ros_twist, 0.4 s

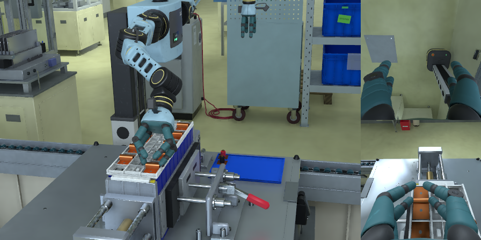R 288 -909 234, 1 -73 -69, -100 -1 0, 12, tips 18 -16 129, 19 11 128, -19 24 130, -19 -24 131. L 370 341 338, 0 0 -100, 0 -100 0, 112, tips 19 66 131, 19 -66 131, -19 -66 131, -19 66 131. Base. Camera 666 -2009 734, -25 91 -33, 97 25 -3

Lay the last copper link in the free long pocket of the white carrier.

right_twist: {linear: {x: -0.001, y: 0.000, z: 0.001}, angular: {x: 0.00, y: 0.00, z: 0.00}}
right_gripper: {position: 0.032}
right_thumb: {thumb_x: 0.000, thumb_y: -0.027, thumb_z: 0.005}
right_index: {index_x: 0.000, index_y: 0.037, index_z: 0.007}
right_middle: {middle_x: 0.000, middle_y: 0.032, middle_z: 0.008}
right_ring: {ring_x: 0.000, ring_y: -0.036, ring_z: 0.008}
left_twist: {linear: {x: 0.000, y: 0.000, z: 0.000}, angular: {x: 0.00, y: 0.00, z: 0.00}}
left_gripper: {position: 0.112}
left_thumb: {thumb_x: 0.000, thumb_y: 0.000, thumb_z: 0.000}
left_index: {index_x: 0.000, index_y: 0.000, index_z: 0.000}
left_middle: {middle_x: 0.000, middle_y: 0.000, middle_z: 0.000}
left_ring: {ring_x: 0.000, ring_y: 0.000, ring_z: 0.000}
cmd_vel: {linear: {x: 0.000, y: 0.000}, angular: {z: 0.000}}
